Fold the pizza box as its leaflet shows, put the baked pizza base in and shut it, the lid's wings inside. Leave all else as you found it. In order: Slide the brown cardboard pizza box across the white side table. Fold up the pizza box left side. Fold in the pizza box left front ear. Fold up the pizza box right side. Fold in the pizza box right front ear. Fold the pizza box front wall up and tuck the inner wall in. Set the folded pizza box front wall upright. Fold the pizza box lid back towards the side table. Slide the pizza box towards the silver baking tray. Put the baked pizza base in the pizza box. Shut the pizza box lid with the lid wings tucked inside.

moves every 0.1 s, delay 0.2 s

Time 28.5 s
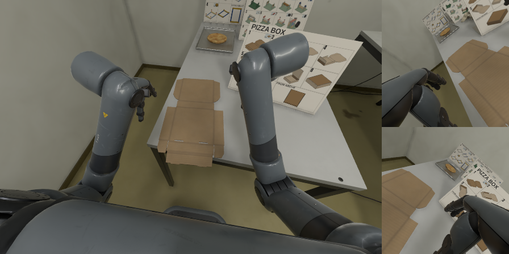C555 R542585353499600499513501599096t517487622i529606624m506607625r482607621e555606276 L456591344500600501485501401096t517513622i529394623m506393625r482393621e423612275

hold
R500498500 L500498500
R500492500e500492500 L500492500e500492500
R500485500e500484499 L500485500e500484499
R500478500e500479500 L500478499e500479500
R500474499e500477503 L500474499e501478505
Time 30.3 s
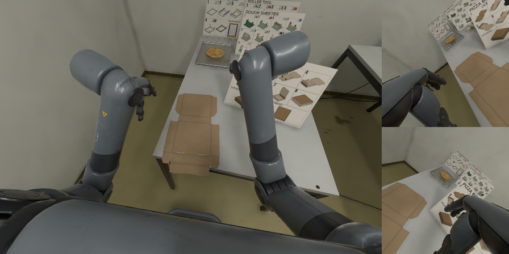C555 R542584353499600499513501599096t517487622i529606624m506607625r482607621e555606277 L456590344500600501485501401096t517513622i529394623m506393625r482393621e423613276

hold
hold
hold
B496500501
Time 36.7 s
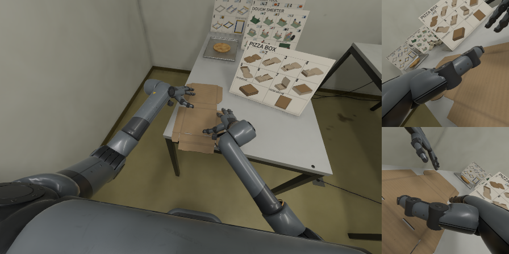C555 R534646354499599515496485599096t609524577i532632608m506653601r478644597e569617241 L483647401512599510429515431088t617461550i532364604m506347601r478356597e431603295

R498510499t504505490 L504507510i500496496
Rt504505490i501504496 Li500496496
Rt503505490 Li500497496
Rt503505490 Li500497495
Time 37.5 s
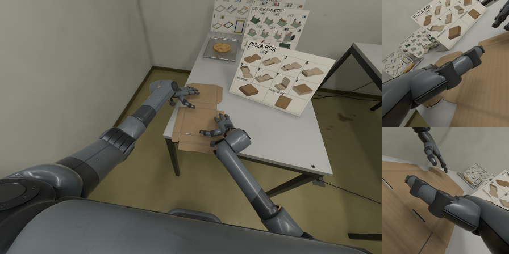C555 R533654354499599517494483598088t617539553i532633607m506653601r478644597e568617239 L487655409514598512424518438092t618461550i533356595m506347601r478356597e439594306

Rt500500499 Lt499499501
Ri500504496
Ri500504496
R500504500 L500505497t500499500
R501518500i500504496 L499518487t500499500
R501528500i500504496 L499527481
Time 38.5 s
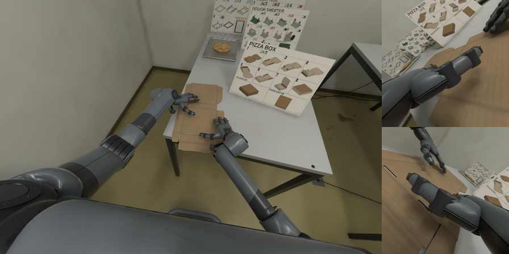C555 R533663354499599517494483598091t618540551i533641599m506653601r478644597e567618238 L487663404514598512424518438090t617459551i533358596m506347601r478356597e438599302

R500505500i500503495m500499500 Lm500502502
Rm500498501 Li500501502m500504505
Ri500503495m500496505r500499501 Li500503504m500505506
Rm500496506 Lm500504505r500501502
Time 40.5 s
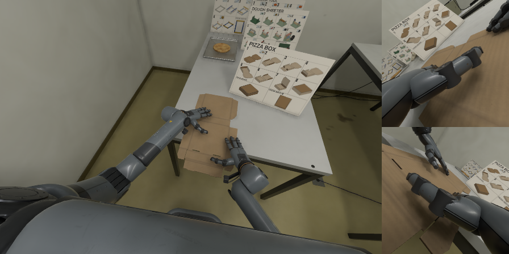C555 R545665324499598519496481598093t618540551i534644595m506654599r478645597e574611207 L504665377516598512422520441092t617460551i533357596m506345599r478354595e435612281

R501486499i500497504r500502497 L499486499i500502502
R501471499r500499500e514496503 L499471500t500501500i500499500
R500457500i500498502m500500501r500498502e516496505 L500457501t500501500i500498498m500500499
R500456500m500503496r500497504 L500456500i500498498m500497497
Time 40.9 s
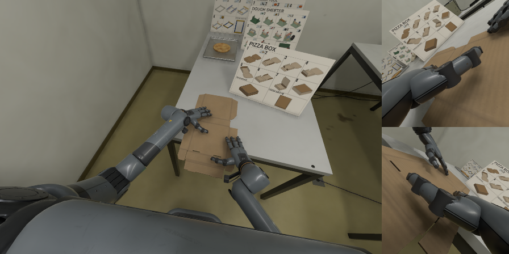C555 R545662323500598518496482598092t618540551i534646593m506650605r478648593e574611206 L504663377515598512422519441087t617459551i533360599m506350604r478353594e434612281

R500474500i500499500m500504495r500498503 L500474500t500499500i500497496m500496496
R500493500 L500493500t500499500i500496496
hold
Lt500501500i500497497
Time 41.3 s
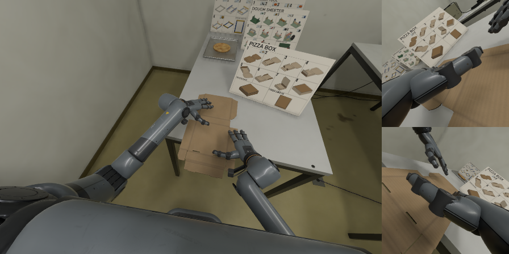C555 R545647323499598517497483598091t618540551i533643596m506651604r478645596e579609208 L504647377515598511422519441089t617459551i533359599m506348602r478353594e432611283

R499496502499499500500t495489519i497478519m500470520r504466522 L499495498t495511518i498515515m500531520r504534525
R494483508498497500500t478477544i494446529m500445523r505453524 L495480492502501497500t479525542i495547530m500555523r505549527
R488476518497493500500t454471558i494448525m500448518r504456518 L489470484504503494500t455532557i495547527m500552518r505547521
R481486530496488500500t428477553 L481473471506506490500t429528553
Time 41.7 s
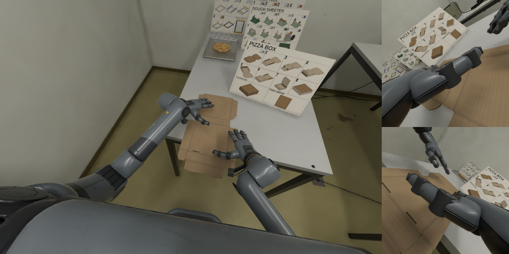C555 R545646324499599516496484599089t617538554i533639600m506647607r479639603e580610209 L504646377515598511422519441089t616461555i533358598m506353607r478358600e432611282

R475498540495485499500t418489532i499490501m500489500r501487501 L475480462508507486500t419516533m500511500r501512501
R472504543494484499500i500497500m500490500r501494500 L472485458509508484500t441508514i500503499m500505500r500505500e466503447
R472504542494484499500t470504503i500498500m500499500r501493500 L472491459509508484500i500505500m500505500r500504500
R473505542494483499500t491500500i500499500m500499500r500499500 L474504461508509485500t491496500i500503500m500501500
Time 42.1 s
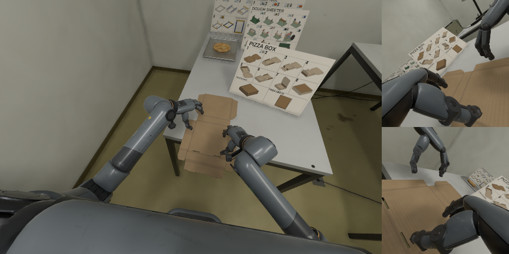C555 R537641335498599510480490597069t547506621i527588625m506596625r483594621e583612228 L497635366529594519421535449076t548497621i528405625m506404625r483405621e421614270

R476510538494485500500m500496500r500497500 L476519465507510486500t498500500m500501500r500500499e475491463
R483523528496490500500 L477533472505510488500t499499500i500501500m500501500r500500499e487494472
R489532516498494500500 L482535479504509490500
R496525506 L491520488502505494500
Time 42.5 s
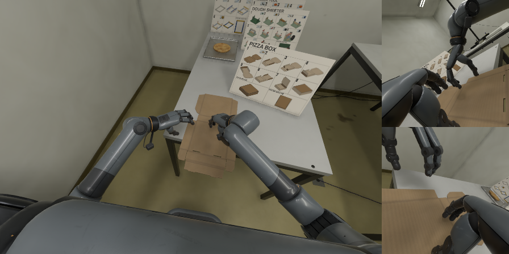C555 R526644353499600500458499591065t517508624i527587625m506592625r484589621e582609254 L487635349551582525426557465072t517497624i528408625m506408624r483409621e408611250

R499514500501499501500 Lr500500501
R501509499
R501511499
R501512499
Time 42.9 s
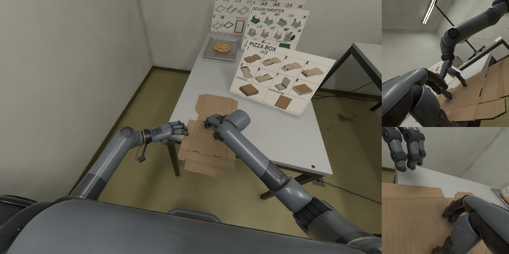C555 R523653357499600499452500588063t517507624i527587625m506586624r484587621e579609259 L482644343561576523429565473072t516497624i528409625m506409625r483409620e408611245

hold
Rm500502501
hold
Rt500502500
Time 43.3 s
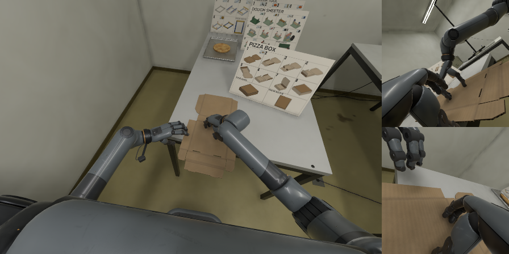C555 R523653358499600499452500588064t517506623i527587625m506585624r484587621e579609260 L482644344561576523429565473072t516497624i528409625m506409625r483409621e408611245

Rm500503501
L500501502
Rt500502501 L500501503
hold
Rt500502501m500504502
Rt500502501
L501502501
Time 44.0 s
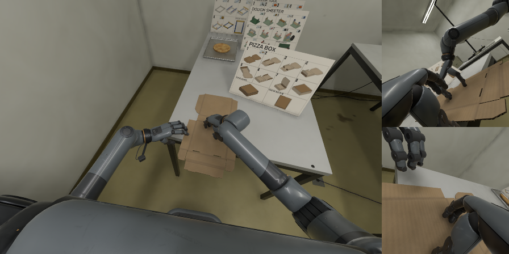C555 R523653358499600499452500588063t517506624i527587625m506586624r484587621e579609260 L482644344561576523429565473072t516497624i528409625m506409625r483409621e408611246

L505513500
Rt500501500i500499500m500502500 L512528500
Rt500504500i500496500m500499500 L520523499500499500500
Rt501508500i500494500m500498500 L527507497
L521490497500500501500
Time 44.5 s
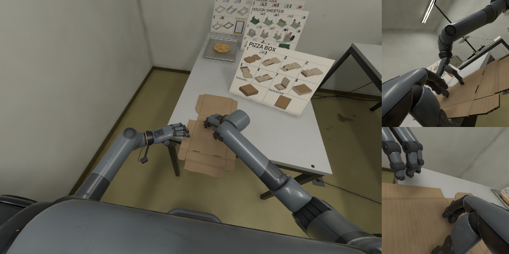C554 R523653358499600499452500588063t517507624i527587625m506585625r484587621e579609260 L485650344561576523429565473072t516497624i528409625m506409625r483409621e410612246

Rt500507500i500499500m500499500 L509481500499500502500
Rt500505500i500501500m500499500 L508477500499500502500t502496501
Rt501504500i500503500m500501500 L513476499499500503500t503494501
Rt501504500 L520480497498500503500t503492501
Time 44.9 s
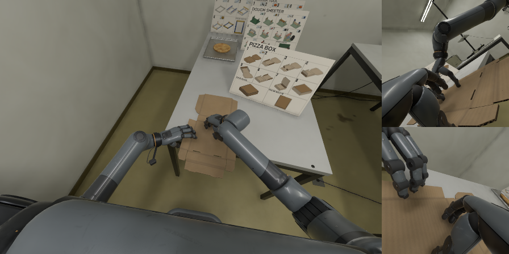C555 R523653358499600499452501588061t516506624i527581625m506585624r484587621e579609260 L492649342559577523428564472077t515502623i528409625m506409625r483409621e412613246

Rt501503500i500504500 L524486496498500503500t503490501
L526494495499500503500t503489501
Rt501502500 L525501496499500502500t504488501
L522506497499500502500t504487501
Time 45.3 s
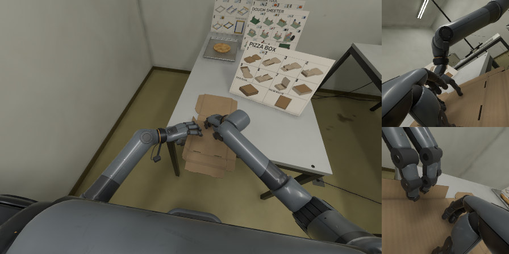C555 R523653358499600499452501588061t516506624i527582624m506585624r484587621e579609260 L499641341556580522425560471078t515503623i528409625m506409625r483409621e412613248

Ri500503500 L518510498499499501500t504487501
L512509499499499500500t504487501
Lt504486501
L496498501499500498500t504486501
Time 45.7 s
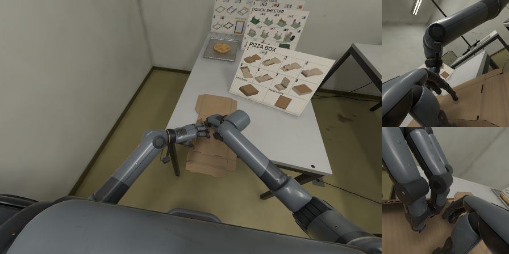C555 R523653358499600499452500588062t515505623i527583624m506585624r484587621e579609260 L507643339552583521423556471075t516501623i528409625m506409625r483409621e416615249

L484490502500500496500t504486501
L474490498501500495500t504490501
L468498491501499497500e482491480
L471506483500497499500t501499500e487491470
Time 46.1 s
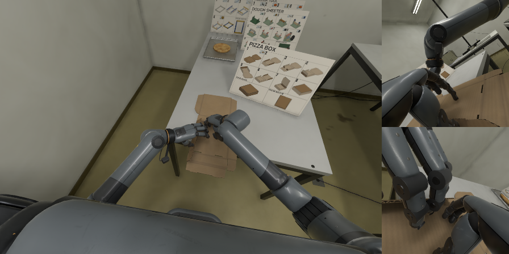C555 R523653358499600499452500588063t514505623i527584624m506585624r484587621e579609259 L504641339553582521423557471066t518492624i528409625m506409625r483409621e414614248

L478511475499496500500t499504500e491490464
L492511477499495501500t497509499
L506507486499495501500t497509499
L518504493499494500500
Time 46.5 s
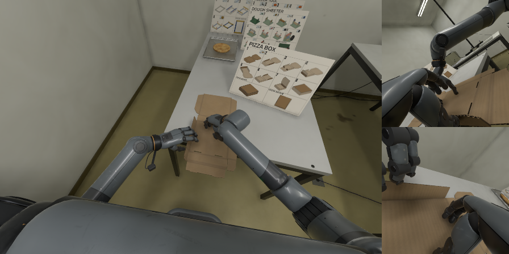C555 R523653358499600499452500588063t515505623i527584624m506585624r484587621e579609260 L492642332554581523426559468062t520488624i528409625m506409625r483409621e408610236

L524502497500493500500
L527501503500492500500
L526500510500492500500
L522500515500493500500t501500501
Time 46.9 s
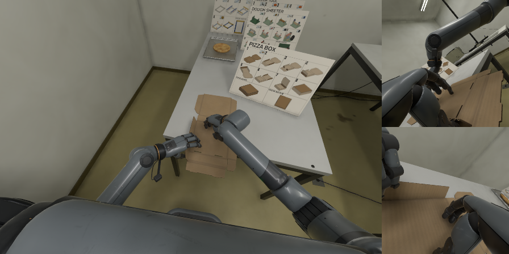C555 R523653358499600499452500588063t515505623i527584624m506585624r484587621e579609260 L497644327551581528429558461071t516497623i528409625m506409625r483409621e414611228

L516500518500494500500e521508507
L509500519500494500500e508505511
L502501518500494500500t500498500e501503512
L500501513e499502508
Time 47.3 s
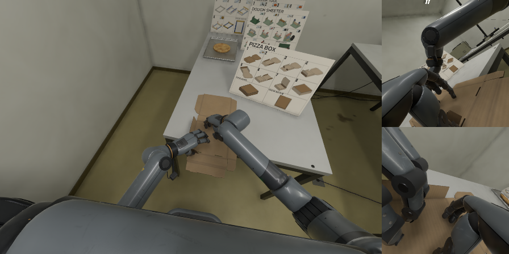C555 R523653358499600499452500588063t515506623i527584624m506585624r484587621e579609260 L506644333548581533433558454073t517499624i528409625m506409625r483409621e426615229

Le499501503
L496499495t499498500
L491496484501502499500
L489491481501503499500
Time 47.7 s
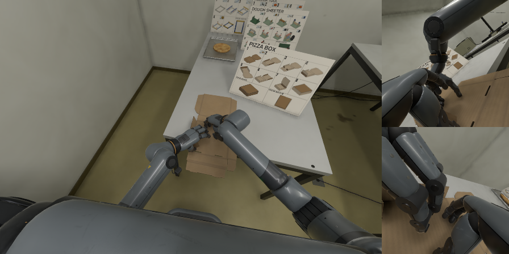C555 R523653358499600499452500588063t515505623i527584624m506585624r484587621e579609260 L507644338546581536436558450072t517498624i528409625m506409625r483409621e427616232

L488487484500503499500
L488483487500503499500t500501500
L489481489500503500500t500501500
L493486493
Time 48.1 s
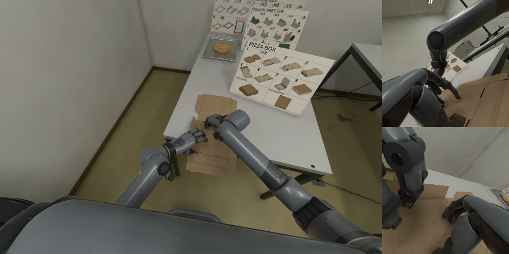C555 R523653358499600499452500588063t515505623i527584624m506585624r484587621e579609260 L503640330548580535435560453071t517497624i528409625m506409625r483409621e419612227

L497495498
hold
hold
hold
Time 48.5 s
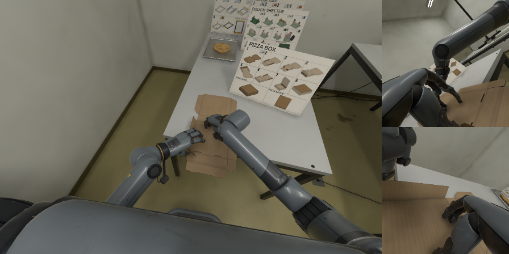C555 R523653358499600499452500588063t515505623i527584624m506585624r484587621e579609260 L499634327549580534434560455072t517497624i528409625m506409625r483409621e414610225

hold
R505492494501500502500t502501501m500501501 L506498521494500508500t500497500i500504500m500504500r500503500
R511473489504499503500t502500501i500503501m500503501r500501500 L512496541489499515500i500503500m500501500r500504500
R522466482511497506500t501497500i500504500m500504500r500503500 L518496548487498518500t501487500i499507500m500504500
R533472472515494509500t500497500i500504500m500504500 L522500543487498519500t500498500i500502500e527511576
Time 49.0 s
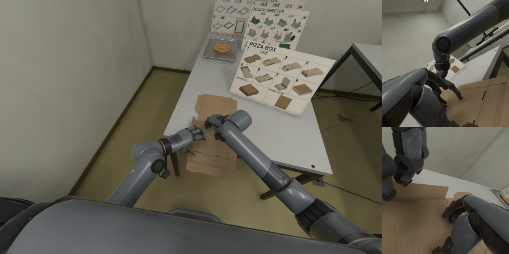C555 R524649356497600500451499587063t516506624i527585624m506586624r484587621e581609258 L501634332543585529429552452069t517496624i527411625m506411625r484410621e418612228

R537477465518493511500i500503500r500503500 L529504536488499518500t500493500i500506500m500504500e516501579
R535481465518492511500 L532511531489499516500t500504500i500499500m500501500e516492572
R532495464517492512500 L533518527489500514500e519487563
R528507464517492513500 L532520523490500512500e516482558
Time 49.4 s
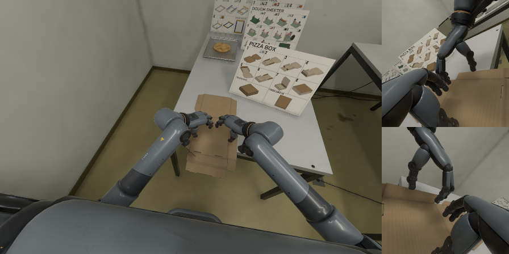C555 R536637345483596522446473579070t516503624i528590625m506590625r484590621e594606238 L510635349518598512420521443058t517489624i527416625m506414625r484413621e430618259

R521512471514493511500 L521519515494500508500e506484540
R511511480509495508500 L508518507i500499500e498491518
R510511485506498505500e535438533 L501519501500500500500
R514511486506499504500e524447533 L500518500500500500500
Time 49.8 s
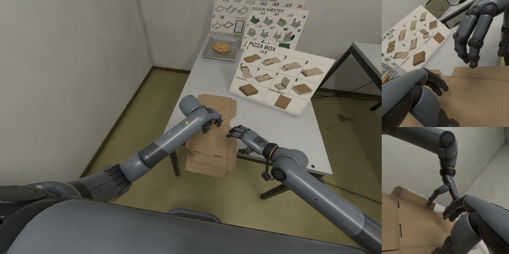C555 R546639332465585540444447564071t516503624i528590625m506591625r483591621e611586221 L520644357502600500419501442062t517493624i527414625m506414625r484413621e436611283

R515511486506498505500e512467523 L501517499
R510509486505497505500 L502515500
R504505491502498503500 L501513500
R500502496 L500510500
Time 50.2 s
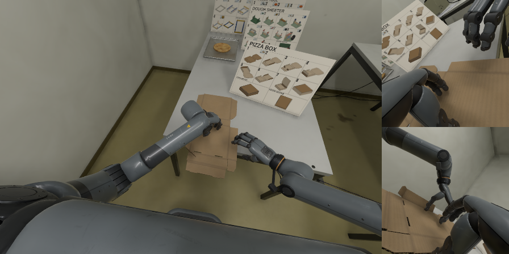C555 R551643326458578546447438557071t516503624i528590625m506591625r483591621e622566232 L521651357501600499419501442063t517493624i527414625m506414625r484413621e436611284

L499509499
L499511499
L499512499m500498501
hold
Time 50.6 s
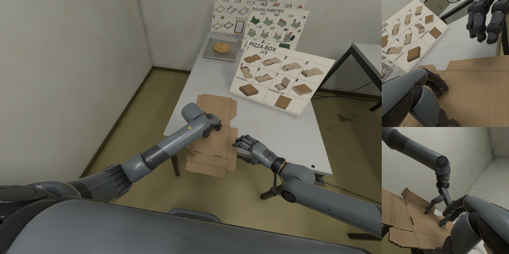C555 R551644325456577547447436556071t516503624i528590625m506591625r483591621e622565234 L522653358502600500419502441063t517493624i527414625m506414624r484413621e437611284

Lt500499500
Lm500497501
Lm500496501
Lt500498500
R500501502
Lm500495501
hold
Lt500498500
hold
